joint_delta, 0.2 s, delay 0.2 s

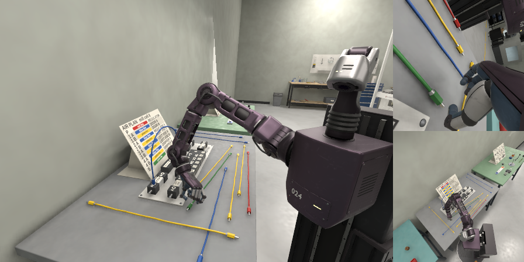R joints -40 128 -15 107 0 52 1, 331 -303 37, 30 26 -92, -64 77 1, 25, tips 13 13 91, 14 65 91, 5 36 63, -8 34 56, -18 33 50. Torso joints 642. Base. Camera 588 281 541, -40 -86 -31, -91 42 2

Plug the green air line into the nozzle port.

R450459502479482481465501t501500500i500500500m500500500r500500500l500500499 T499 B500500500
